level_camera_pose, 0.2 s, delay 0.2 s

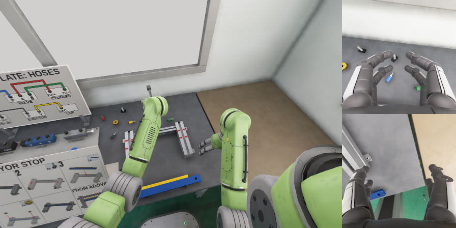R 213 663 301, -2 100 2, 99 2 -12, 126, tips 18 -74 147, 18 74 147, -18 74 147, -18 -74 147. L -111 608 574, -21 65 73, 95 -3 30, 27, tips 18 22 147, 18 -22 146, -18 -22 146, -18 22 146. Base. Camera 741, 0 78 63, 100 0 0
R553666325498600502599502488126t500500500i500500500m500500500r500500500 L472652394479565573595497530027t500500500i500500500m500500500r500500500 B500500500

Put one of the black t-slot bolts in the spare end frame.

L466660408476570567594500533027t500500501
